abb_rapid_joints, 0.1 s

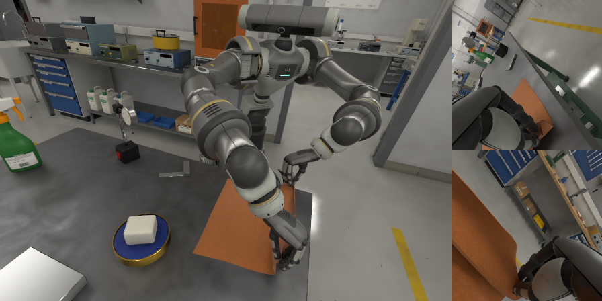R joints 112 50 -106 55 124 -45 -62, 785 -380 57, 18 -14 -97, 66 75 1, 0, tips 14 31 105, 18 43 106, 4 42 107, -11 39 102, -24 40 92. L joints 100 -2 -86 64 111 -62 -79, 597 -212 52, 17 -20 -96, 65 76 -4, 0, tips 11 -30 105, 18 -42 106, 3 -40 106, -10 -38 102, -23 -40 92. Torso joints 182. Camera 953 -603 453, -76 37 -53, 40 91 6
T_ROB_R: MoveAbsJ [112.3,49.6,-105.9,55.1,124.1,-44.7,-61.5], vmax, fine, tool0;
T_ROB_R: g_MoveTo 0.0;
T_ROB_R: Set_thumb [14.0,31.0,105.0];
T_ROB_R: Set_index [18.2,43.3,105.6];
T_ROB_R: Set_middle [3.8,41.5,107.1];
T_ROB_R: Set_ring [-10.8,38.5,102.4];
T_ROB_R: Set_little [-23.5,40.3,92.0];
T_ROB_L: MoveAbsJ [100.0,-1.7,-85.5,64.1,110.8,-62.5,-78.8], vmax, fine, tool0;
T_ROB_L: g_MoveTo 0.0;
T_ROB_L: Set_thumb [11.2,-30.1,105.0];
T_ROB_L: Set_index [17.9,-42.5,105.6];
T_ROB_L: Set_middle [2.5,-40.3,106.4];
T_ROB_L: Set_ring [-10.5,-37.8,102.5];
T_ROB_L: Set_little [-23.2,-39.7,92.1];
Set_torso [182.1];

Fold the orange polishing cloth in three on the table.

T_ROB_R: MoveAbsJ [112.3,50.1,-105.7,55.4,124.1,-44.8,-61.8], vmax, fine, tool0;
T_ROB_R: Set_thumb [14.8,48.8,98.2];
T_ROB_R: Set_index [17.0,34.2,101.8];
T_ROB_R: Set_middle [3.4,34.1,103.1];
T_ROB_R: Set_little [-23.4,40.3,92.0];
T_ROB_L: MoveAbsJ [100.1,-2.1,-85.6,64.3,110.6,-62.3,-78.2], vmax, fine, tool0;
T_ROB_L: Set_thumb [13.0,-39.1,102.5];
T_ROB_L: Set_index [17.1,-36.4,103.3];
T_ROB_L: Set_middle [4.1,-35.1,103.5];
T_ROB_L: Set_ring [-10.5,-37.7,102.4];
T_ROB_L: Set_little [-23.3,-39.7,92.1];
